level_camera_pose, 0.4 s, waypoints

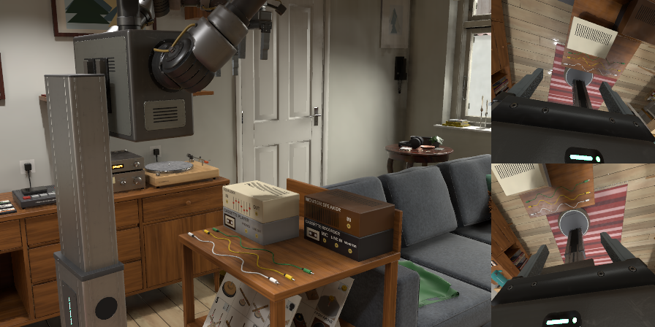R 21 -28 1454, -5 100 2, 57 5 -82, 99. L -74 29 1907, 2 100 -4, 59 -5 -81, 108. Base. Camera 645, 0 20 98, 100 1 0
R505493613495600502557505418099 L482507727502600496559495419108 B500500500

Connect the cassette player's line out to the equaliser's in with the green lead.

R508508626468593515507519402037 L479526725515595473533470411046
